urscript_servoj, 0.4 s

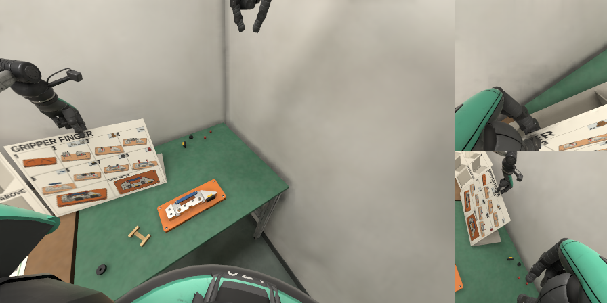R joints 114 12 -74 55 -66 86 157, 498 41 572, 0 0 -100, 26 97 0, 7, tips 16 31 125, 15 63 125, 6 43 74, -10 41 66, -21 39 59. L joints 58 81 -50 72 75 -83 32, 420 607 265, -28 -25 -93, -67 -64 37, 0, tips 13 -39 124, 22 -50 125, 9 -52 125, -10 -43 56, -22 -42 51. Torso joints 401. Base. Camera 85 14 612, 69 12 -71, 17 -99 0
servoj([1.9920, 0.2164, -1.2878, 0.9667, -1.1506, 1.5035, 2.7445]) # right
rq_move(235) # right
set_thumb([0.016, 0.031, 0.125]) # right
set_index([0.015, 0.063, 0.125]) # right
set_middle([0.006, 0.043, 0.074]) # right
set_ring([-0.010, 0.041, 0.066]) # right
set_little([-0.021, 0.039, 0.059]) # right
servoj([1.0073, 1.4207, -0.8705, 1.2586, 1.3035, -1.4538, 0.5630]) # left
rq_move(255) # left
set_thumb([0.013, -0.039, 0.124]) # left
set_index([0.022, -0.050, 0.125]) # left
set_middle([0.009, -0.052, 0.125]) # left
set_ring([-0.010, -0.043, 0.056]) # left
set_little([-0.022, -0.042, 0.051]) # left
set_torso([0.401])
set_base([0.000, 0.000, 0.0000])

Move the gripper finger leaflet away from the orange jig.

servoj([1.9920, 0.2196, -1.2872, 0.9720, -1.1498, 1.5035, 2.7470]) # right
rq_move(236) # right
set_ring([-0.010, 0.041, 0.065]) # right
servoj([1.0835, 1.2828, -0.8616, 1.0457, 1.2348, -1.5248, 0.4527]) # left
set_thumb([0.020, -0.064, 0.112]) # left
set_index([0.020, -0.037, 0.119]) # left
set_middle([0.005, -0.040, 0.118]) # left
set_ring([-0.011, -0.042, 0.056]) # left
set_little([-0.021, -0.041, 0.051]) # left
set_base([0.000, 0.000, -0.0006])
